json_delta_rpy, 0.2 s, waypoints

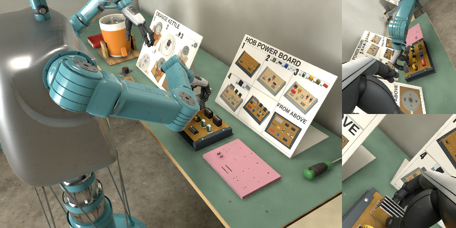R 531 35 60, -1 2 -100, 100 -1 -1, 20, tips 15 28 124, 24 63 125, 7 63 126. L 413 284 263, 0 0 -100, -42 91 0, 96, tips 15 12 123, 21 -106 124, 4 -106 125. Base. Camera -37 -891 808, 35 72 -60, 87 -48 -8

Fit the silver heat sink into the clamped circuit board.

{"right": {"position": {"x": 0.0, "y": 0.0, "z": -4.5}, "rotation": {"roll": 0.0, "pitch": 0.1, "yaw": -0.5}, "grip": 0.06, "thumb": {"thumb_x": 2.3, "thumb_y": 25.5, "thumb_z": -9.0}, "index": {"index_x": -2.5, "index_y": -12.8, "index_z": -3.9}, "middle": {"middle_x": -1.3, "middle_y": -11.7, "middle_z": -5.1}}, "left": {"position": {"x": 0.1, "y": 0.0, "z": -0.2}}, "base": {"forward": 0.0, "left": -0.1, "turn_left": 0.0}}
